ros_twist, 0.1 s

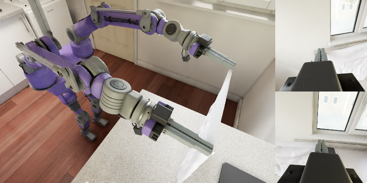R 904 -305 1256, 99 0 -14, 0 -100 0, 1. L 903 23 1254, 97 -21 -14, -21 -98 0, 1. Camera 844 -495 1594, -33 57 -75, 86 50 0

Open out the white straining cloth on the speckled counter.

right_twist: {linear: {x: 0.000, y: -0.001, z: 0.000}, angular: {x: 0.00, y: 0.00, z: 0.00}}
right_gripper: {position: 0.000}
left_twist: {linear: {x: 0.000, y: -0.001, z: 0.000}, angular: {x: 0.00, y: 0.00, z: 0.00}}
left_gripper: {position: 0.001}
